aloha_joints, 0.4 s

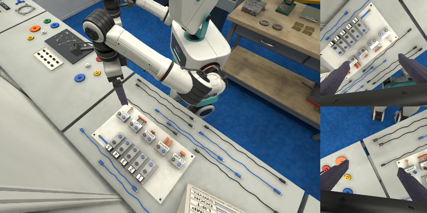R joints 116 30 -76 89 -66 115 -112, 419 -136 1176, 0 0 -100, 0 100 0, 128. L joints 136 27 -103 64 -56 115 -140, 465 205 1257, 0 0 -100, 0 -100 0, 128. Torso joints 350. Base. Camera 430 606 1767, -15 -47 -87, -96 29 0
[2.380, 0.468, -1.804, 1.115, -0.971, 2.011, -2.443, 1.00, 2.017, 0.517, -1.332, 1.554, -1.151, 2.012, -1.961, 1.00, 0.350, 0.000, 0.000, 0.000]

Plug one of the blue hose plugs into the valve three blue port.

[2.404, 0.494, -1.913, 1.133, -0.897, 1.942, -2.400, 0.93, 2.014, 0.517, -1.333, 1.558, -1.153, 2.009, -1.960, 1.00, 0.352, 0.000, 0.000, 0.000]
